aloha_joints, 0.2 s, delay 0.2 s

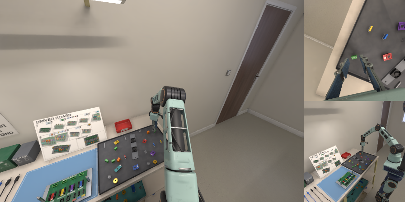R joints 30 55 13 75 -14 52 -54, 596 -223 66, 1 0 -100, -65 76 -1, 40. Torso joints 441. Base. Camera 1 96 742, 78 -38 -51, -44 -90 0
[0.517, 0.958, 0.234, 1.303, -0.241, 0.900, -0.937, 0.29, 0.441, 0.000, 0.000, 0.000]

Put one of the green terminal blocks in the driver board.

[0.512, 1.002, 0.224, 1.298, -0.245, 0.860, -0.927, 0.29, 0.441, 0.000, 0.000, 0.000]
